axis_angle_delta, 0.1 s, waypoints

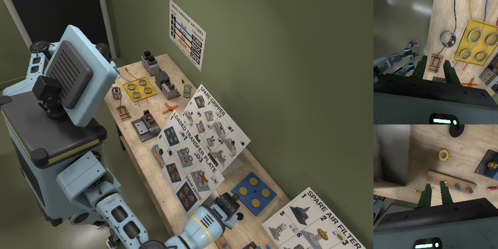R 323 -624 97, 1 0 -100, 30 -95 0, 22. L 401 325 172, 1 -1 -100, 98 -21 1, 41. Base. Camera -39 -719 1170, 45 42 -79, 73 -68 6

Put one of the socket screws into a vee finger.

right position: 0.2 0.1 -1.0; rotation: -0.59 -0.80 0.06 0.4
left position: 0.0 0.0 0.0; rotation: 0.40 -0.11 0.91 0.6
base: 0.0 0.0 0.0
